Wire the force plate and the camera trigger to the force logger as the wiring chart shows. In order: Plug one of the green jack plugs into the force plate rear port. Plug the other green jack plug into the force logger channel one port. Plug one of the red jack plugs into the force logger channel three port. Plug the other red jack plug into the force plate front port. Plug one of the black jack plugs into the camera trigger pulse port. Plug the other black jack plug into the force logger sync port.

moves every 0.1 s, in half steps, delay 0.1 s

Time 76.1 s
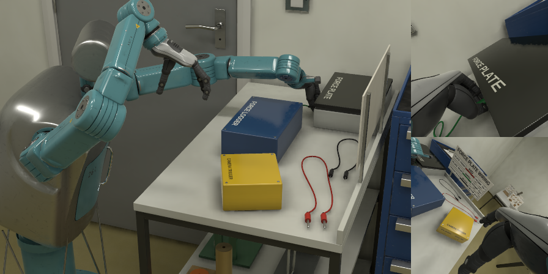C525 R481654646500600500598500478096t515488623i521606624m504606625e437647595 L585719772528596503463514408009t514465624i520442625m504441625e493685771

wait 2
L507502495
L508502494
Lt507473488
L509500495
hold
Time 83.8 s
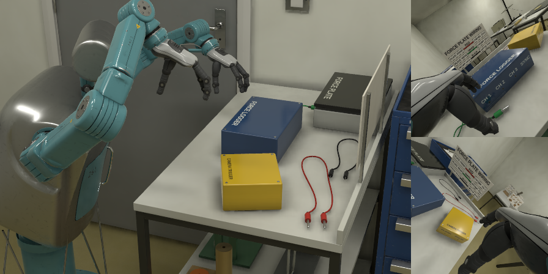C525 R481654646500600500598500478096t515488623i521606624m504606625e437647595 L514700764513597477418523552085t515503624i521403625m504403625e436692826

L490506502512496517500i500493499
L489506504512496517500
L489506507512496517500
L491506505510496516500
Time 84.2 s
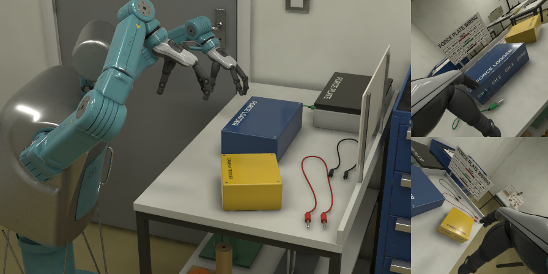C525 R481654646500600500598500478096t515488623i521606624m504606625e437647595 L511701765502599486414509551096t515511623i521395625m504394625e440690825

L495510503507496511500
L497518500
L498530499
L501538498
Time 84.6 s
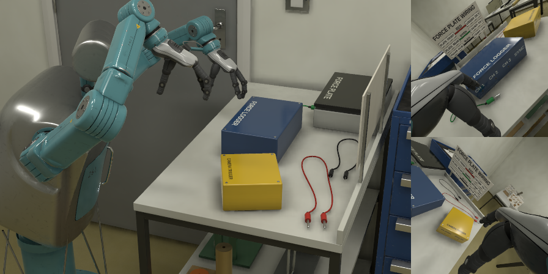C525 R481654646500600500598500478096t515488623i521606624m504606625e437647595 L510704766497599490413502549096t515512623i521396625m504394625e442690825

L500542500
L500544500
L498542499
L501538498
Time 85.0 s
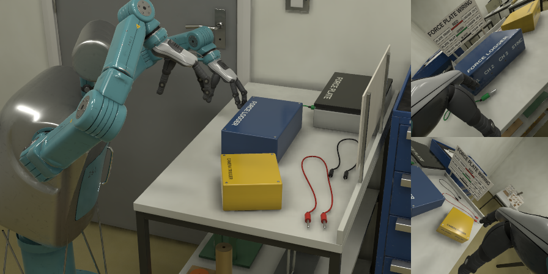C525 R481654646500600500598500478096t515488623i521606624m504606625e437647595 L510713766496599490413502549096t515512623i521396625m504394625e439691825

L501540498
L503542500
L502534501
L500524500
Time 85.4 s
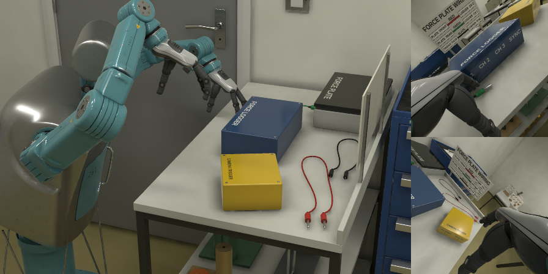C525 R481654646500600500598500478096t515488623i521606624m504606625e437647595 L510721766496599490413502549096t515512623i521396625m504394625e437692826

L498514499
hold
hold
hold
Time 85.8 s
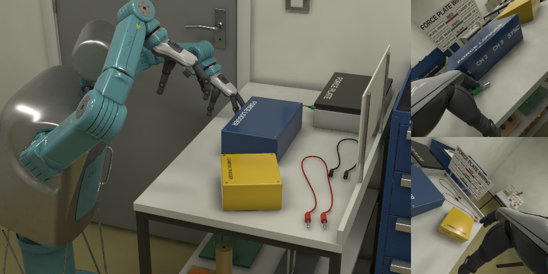C525 R481654646500600500598500478096t515488623i521606624m504606625e437647595 L510724766497599490413502549096t515512623i521396625m504394625e436692826

hold
Lt500495501i500501500m500501500
Lt500489501i500507501m500507500
Lt500485501i500511500m500512500
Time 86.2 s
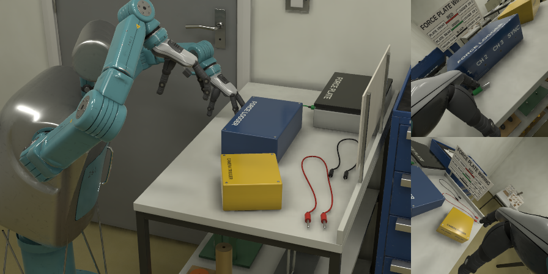C525 R481654646500600500598500478096t515488623i521606624m504606625e437647595 L510724766497599490413502549096t515509624i521398626m504395625e436692826

Lt500487500i500507499m500512500
Lt500488500i500504498m500512500
Lt500488500i500506499m500512500
Lt500486500i500512500m500512500
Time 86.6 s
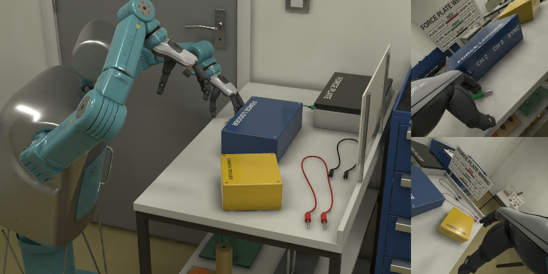C525 R481654646500600500598500478096t515488623i521606624m504606625e437647595 L510724766497599490413502549067t515491624i521409625m504410625e436692826

Lt500488500i500512500m500512500
Lt500491500i500512500m500512500
Lt500492500i500512500m500512500
Lt500498500i500511500m500505500
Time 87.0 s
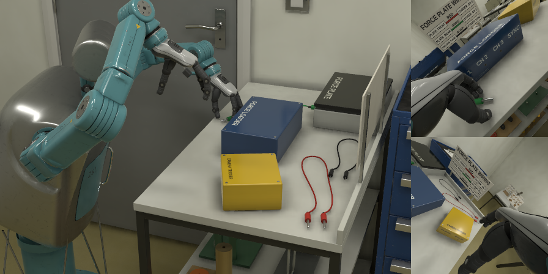C525 R481654646500600500598500478096t515488623i521606624m504606625e437647595 L510724766497599490413502549038t515478625i521424625m504426625e436692826

Lt500497500i500505500m500505500
Lt500499500m500501500
Lt501491498i500505499m500504499
Lt500498500i500502500m500502500
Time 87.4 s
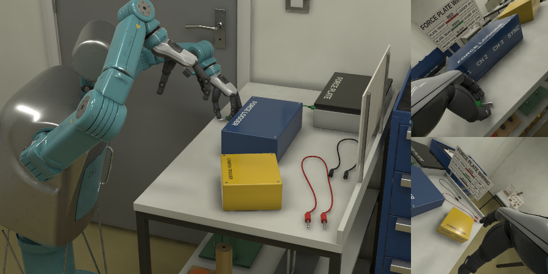C525 R481654646500600500598500478096t515488623i521606624m504606625e437647595 L510724766497599490413502549028t515474625i521432625m504431625e436692826

Lt500493498i500505499m500503499
Lt499503500i500499500m500501500
hold
Lt500504501
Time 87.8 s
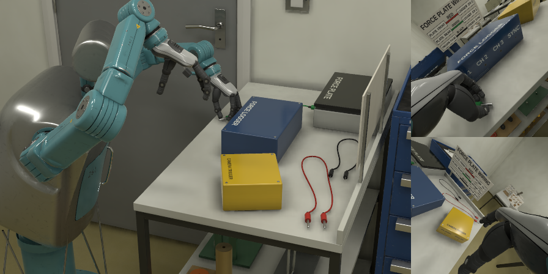C525 R481654646500600500598500478096t515488623i521606624m504606625e437647595 L510724766497599490413502549021t515470623i521435625m504434625e436692826

hold
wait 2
L503498500500506500500
L504498501500512500500
L506496502500518500500
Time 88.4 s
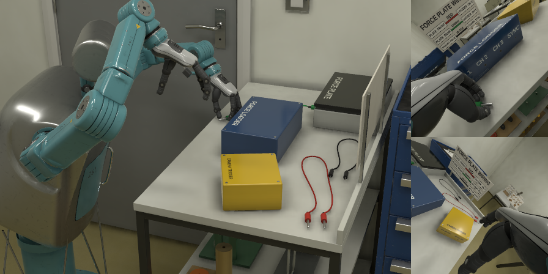C525 R481654646500600500598500478096t515488623i521606624m504606625e437647595 L510723766496599490414502550024t515473624i521434625m504434625e436692826

L507496503502522501500
L509496505502524501500
L509498505502526501500
L507500503502526501500
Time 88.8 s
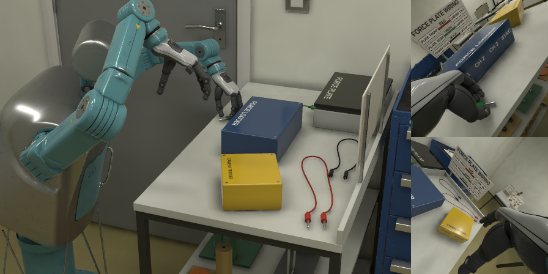C525 R481654646500600500598500478096t515488623i521606624m504606625e437647595 L512723766494599491422501563024t515473624i521434625m504434625e439692826

L507500503502526501500
L509502505503524503500
L508504506503524503500
L506506505503524503500
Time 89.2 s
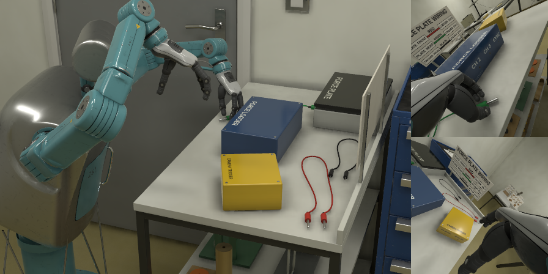C525 R481654646500600500598500478096t515488623i521606624m504606625e437647595 L513723767492599494435499576024t515473624i521434625m504434625e443691824

L506506505502524501500
L506504505502520501500
L505502504502514501500
L502502501502508501500
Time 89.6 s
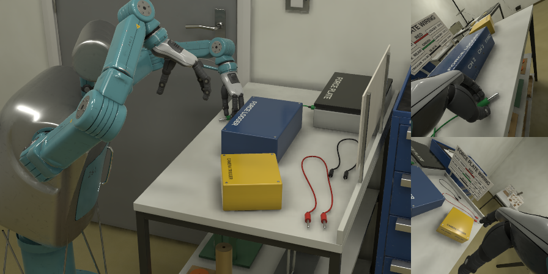C525 R481654646500600500598500478096t515488623i521606624m504606625e437647595 L515724769490599497449498586024t515473624i521434625m504434625e447691823

hold
L500500500
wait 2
L502500501
hold
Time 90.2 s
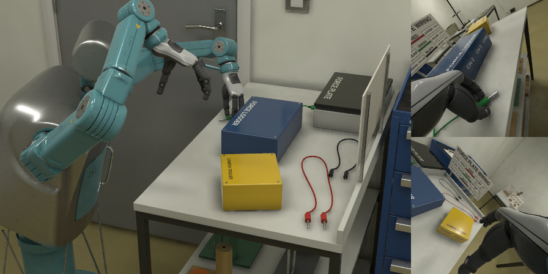C525 R481654646500600500598500478096t515488623i521606624m504606625e437647595 L515724769489599498452497588024t515473624i521434625m504434625e449691822

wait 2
Lt500495500i500504500m500504500
hold
Lt500495500i500504500m500504500
Lt500496500i500504500m500504500
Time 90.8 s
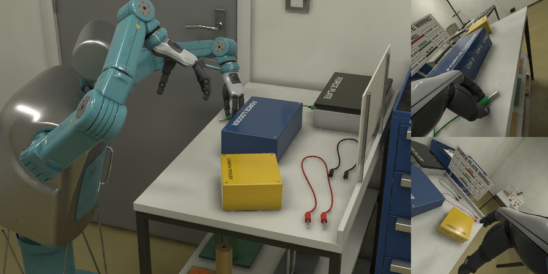C525 R481654646500600500598500478096t515488623i521606624m504606625e437647595 L515724769489599498452497588018t515470624i521437625m504437625e449691822

Lt500496500i500504500m500504500
Lt500496500i500504500m500504500
Lt500496499i500502500m500501500
Lt501486495i500508497m500504498
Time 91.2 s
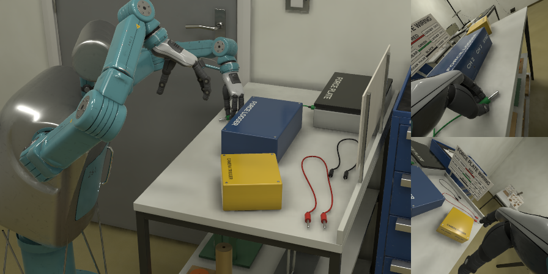C525 R481654646500600500598500478096t515488623i521606624m504606625e437647595 L515724769489599498452497587011t515467625i521441626m504441626e449691822

Lt502476490i499514494m500507496
Lt503474488i499517492m501509495
Lt503474489i499517493m501510496
hold
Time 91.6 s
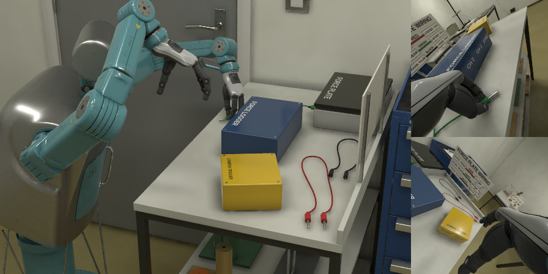C525 R481654646500600500598500478096t515488623i521606624m504606625e437647595 L515724769489599498452497587008t516464624i521442625m504441625e449691822

hold
hold
L502498501
L502492501
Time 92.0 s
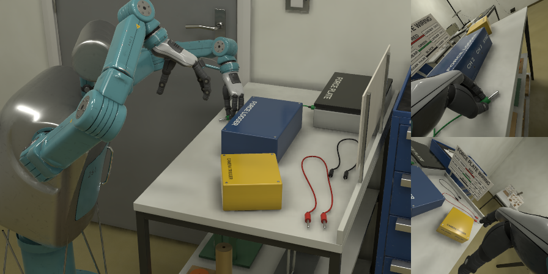C525 R481654646500600500598500478096t515488623i521606624m504606625e437647595 L515724769489599498452497587007t516464624i521442625m505441625e449691822

L502486501
L500482500
L498486499500494500500
L496488499500486500500
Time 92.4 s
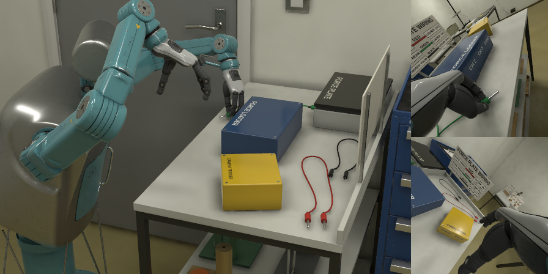C525 R481654646500600500598500478096t515488623i521606624m504606625e437647595 L515721769489599498451497587007t516464624i521442625m505441625e449691822

L496486499500476500500
L493484499500468500500
L493486499500464500500
L493490499500464500500
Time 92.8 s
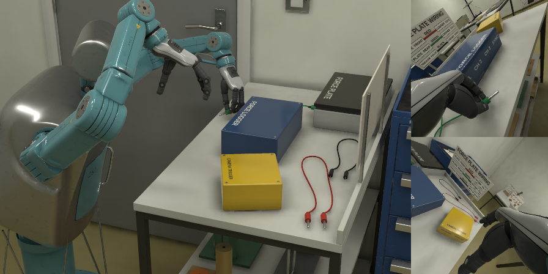C525 R481654646500600500598500478096t515488623i521606624m504606625e437647595 L514718769490599496436497577007t516464624i521442625m505441625e446691823

L496492499500466500500
L497494497498466499500
L497494497498466499500
L497496497499466502500
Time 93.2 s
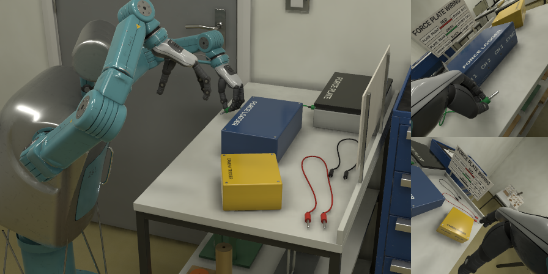C525 R481654646500600500598500478096t515488623i521606624m504606625e437647595 L513717768491599493419497558007t516464624i521442625m505441625e442691825

L498496499499466502500
L498498499500464500500
L497498497500464500500
L497498497500466500500
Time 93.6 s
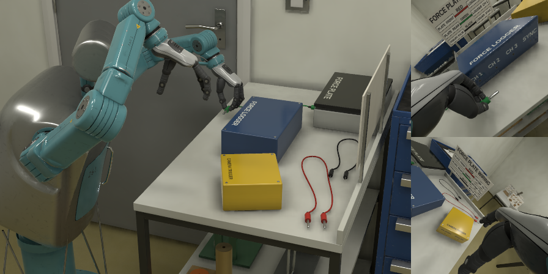C525 R481654646500600500598500478096t515488623i521606624m504606625e437647595 L513716768493599491407497536007t516464624i521442625m505441625e441691825

L497498497499466502500
L497500497500466503500
L497500497500466503500m500511495
L498500496500466500500
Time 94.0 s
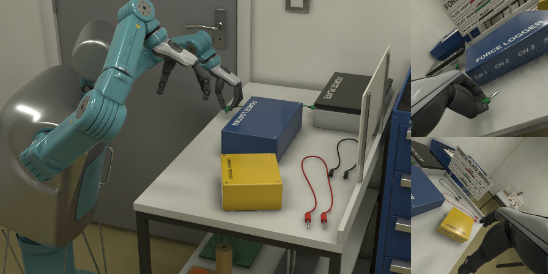C525 R481654646500600500598500478096t515488623i521606624m504606625e437647595 L512716767495599489401496512007t516464624i521442625m504441625e441691825

L498500496500464500500
L498500496500464500500
L500502497500466500500
L498502499499466502500
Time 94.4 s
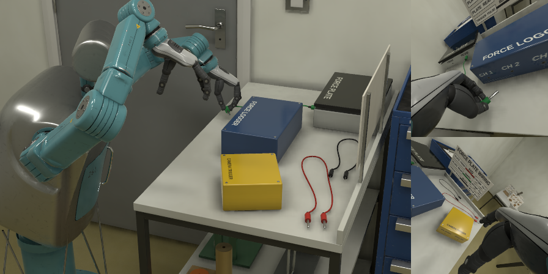C525 R481654646500600500598500478096t515488623i521606624m504606625e437647595 L512716767498599487401496486007t516464624i521442625m504442625e444690824

L498500496499466502500
L498500496500466500500
L501502496500464500500e530490488
L500502497500464503500
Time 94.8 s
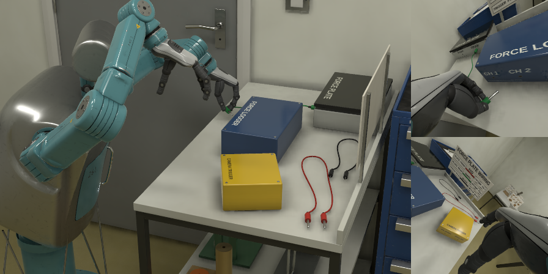C525 R481654646500600500598500478096t515488623i521606624m504606625e437647595 L512716766500599486408495462007t516464624i521442625m504442625e449690822

L500502497502466501500
L501504496500466500500
L501504496500466500500
L501502496499466502500
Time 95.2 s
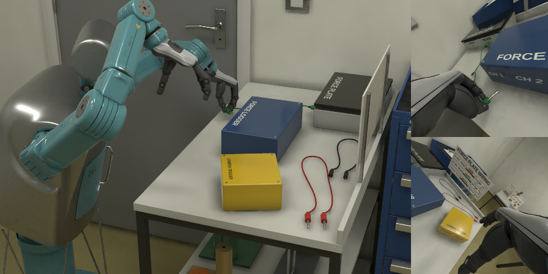C525 R481654646500600500598500478096t515488623i521606624m504606625e437647595 L512717765503599487420495440007t516464624i521442625m504442625e456688819

L501504496499466502500e531492481
L501504496500464503500
L502502494502464501500e529478480
L503502493500466500500e523462478
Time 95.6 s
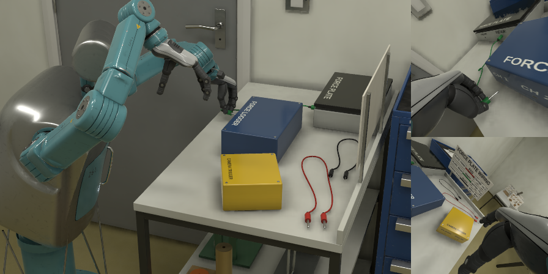C525 R481654646500600500598500478096t515488623i521606624m504606625e438647595 L512717764505599487438493422007t516464624i521442625m504442625e462687815

L504502495500466500500e517456483
L505502497499468502500e516460480
L508502496500476500500
L508500494500486500500
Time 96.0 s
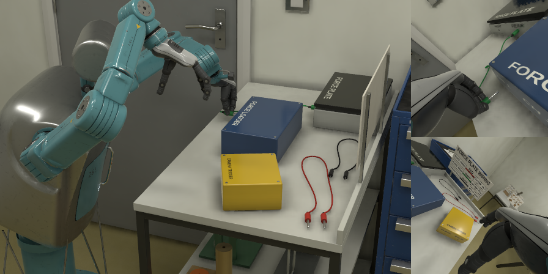C525 R481654646500600500598500478096t515488623i521606624m504606625e437647595 L514718763509599489460493409007t516464624i521442625m504442625e467678810

hold
L503500500
hold
hold
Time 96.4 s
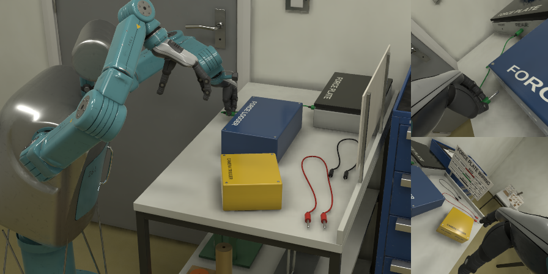C525 R481654646500600500598500478096t515488623i521606624m504606625e437647595 L514718763508599489462493408007t516464624i521442625m504442625e468678809

hold
L505500497t502475489m501510494e503490497
Re497498500 L509498495e502484494
L511496493e505486491
L509498495e503488493
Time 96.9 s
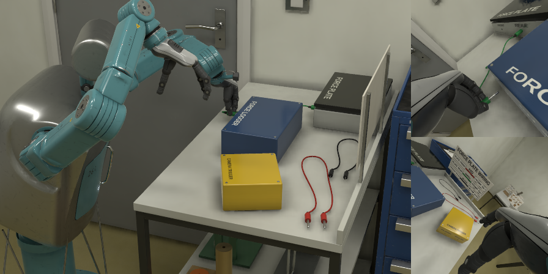C525 R481654646500600500598500478096t515488623i521606624m504606625e437646595 L515718762509599489462493408007t516464624i521442625m504442625e468676808

L508498496e503490493
L505498497e501490496
L505502497e500490497
L507500498e500490497
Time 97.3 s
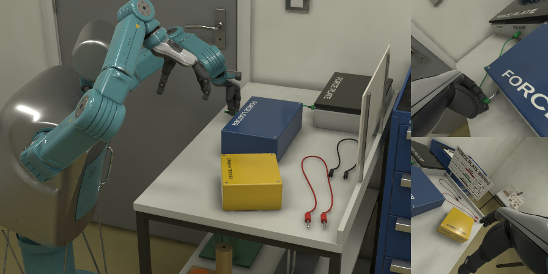C525 R481654646500600500598500478096t515488623i521606624m504606625e437647595 L517717761508599489462493408007t516464624i521442625m505442625e469674807

L506500499e500492497
hold
L506500499
L507500498
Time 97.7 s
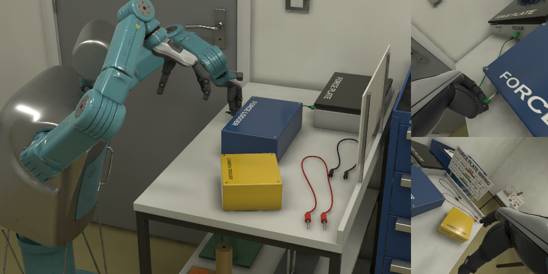C525 R481654646500600500598500478096t515488623i521606624m504606625e437647595 L518718761508599489462493408007t516464624i521442625m505442625e469673806

L505500497
L505500497
L505500497
L505500497
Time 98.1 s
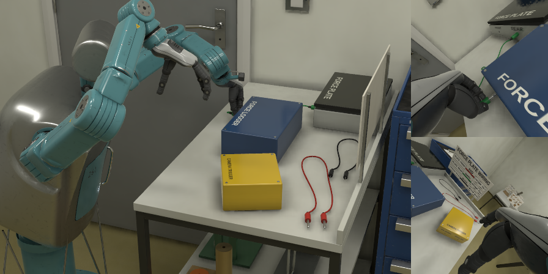C525 R481654646500600500598500478096t515488623i521606624m504606625e437647595 L519717761508599489462493408007t515464624i521442625m505441625e470672805

hold
hold
hold
L504500498
L508502496
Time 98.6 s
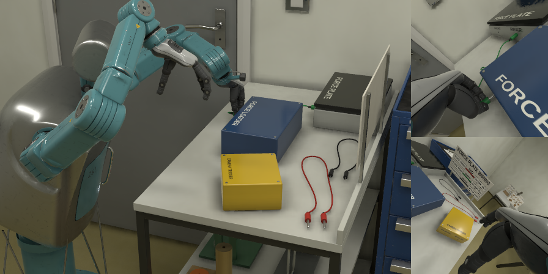C525 R481654646500600500598500478096t515488623i521606624m504606625e437647595 L520717760509599489462493408007t515464624i521442625m505442625e470672805

L509502495
L509502495
L511502496
L511502496
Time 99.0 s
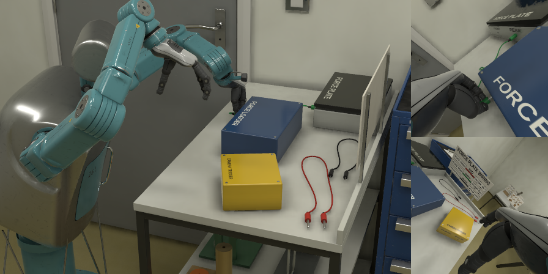C525 R481654646500600500598500478096t515488623i521606624m504606625e437647595 L521718760508599489462493408007t515464624i521442625m505441625e471672804

L509502495
L509502495
L509502495
L511502493
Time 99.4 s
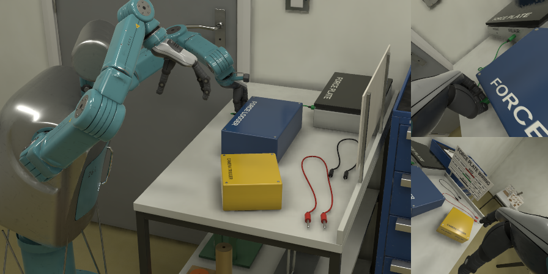C525 R481654646500600500598500478096t515488623i521606624m504606625e437647595 L523718759508599489462493408007t514464624i521442625m505441625e472672803

L512502492
L513502493
L513502493
L515504491t507475489
